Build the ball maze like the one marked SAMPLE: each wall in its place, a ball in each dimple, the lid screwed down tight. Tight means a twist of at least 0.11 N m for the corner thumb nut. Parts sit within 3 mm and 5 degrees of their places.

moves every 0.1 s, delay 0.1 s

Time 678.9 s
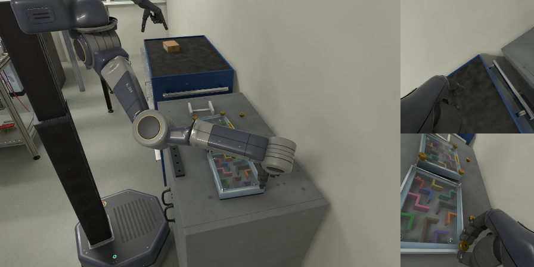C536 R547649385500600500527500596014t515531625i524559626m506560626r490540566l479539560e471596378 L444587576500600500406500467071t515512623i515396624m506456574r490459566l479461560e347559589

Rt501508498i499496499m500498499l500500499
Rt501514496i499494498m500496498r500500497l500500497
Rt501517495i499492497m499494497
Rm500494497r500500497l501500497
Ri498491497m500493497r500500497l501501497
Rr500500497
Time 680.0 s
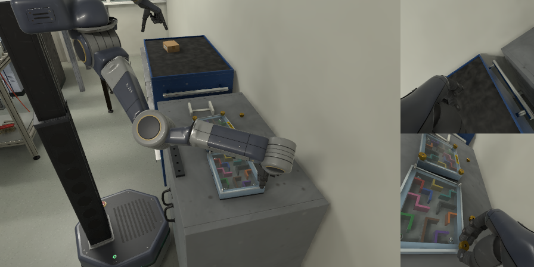C536 R547650385500600500527500596011t515533625i524559626m506560625r491539558l479540553e471596378 L444587576500600500406500467071t515512623i515396624m506456574r490459566l479461560e347559589

R499499500500512499500e487507494
R499499500500519500500e481514495
R499499500500523500500r500501499l500501499e477518497
R500499500500525500500e476518498
R500499500500526500500e477517500
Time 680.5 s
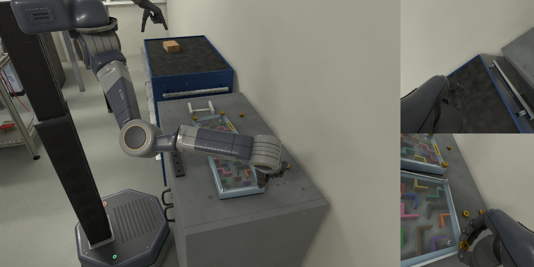C536 R547650385500600500559500581011t515533625i524559626m506560625r490541557l478542551e460604376 L444587576500600500406500467071t515512623i515396624m506456574r490459566l479461560e347559589

R500499500500526499500t503516495r500502499e478516502
R500499500500526499500
R499500500500526500500
R499500500500526500500
R499499500500526500500
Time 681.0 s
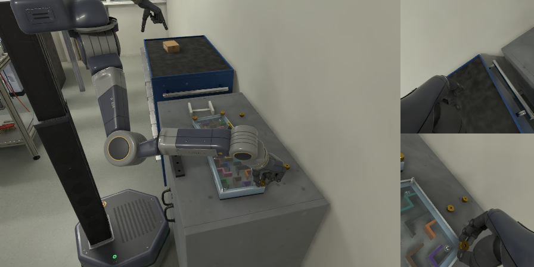C536 R547650385500600500588500547011t515533625i524559626m506560625r490543556l478542551e451611377 L444587576500600500406500467071t515512623i515396624m506456574r490459566l479461560e347559589

R499499500500526500500
R499499499500526500500
R499499499500526500500e494508508
R499499500500526500500
R499499500500526500500
